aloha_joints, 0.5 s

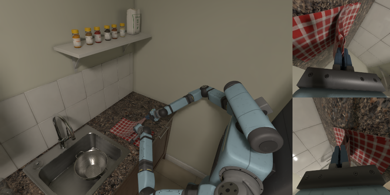R joints 74 45 -100 99 20 -50 -7, 704 -254 1045, 78 4 -62, -62 -3 -78, 3. L joints 44 6 -59 81 9 -55 -33, 700 -77 1040, 73 -36 -58, 63 4 77, 3. Torso joints 460. Camera 200 655 1921, 42 -72 -54, -84 -53 6
[0.768, 0.104, -1.029, 1.421, 0.161, -0.954, -0.584, 0.04, 1.289, 0.784, -1.739, 1.720, 0.348, -0.881, -0.126, 0.03, 0.460]

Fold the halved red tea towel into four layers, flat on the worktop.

[0.690, 0.107, -1.053, 1.475, 0.096, -1.025, -0.528, 0.00, 1.179, 0.818, -1.728, 1.782, 0.163, -0.901, -0.014, 0.00, 0.460]
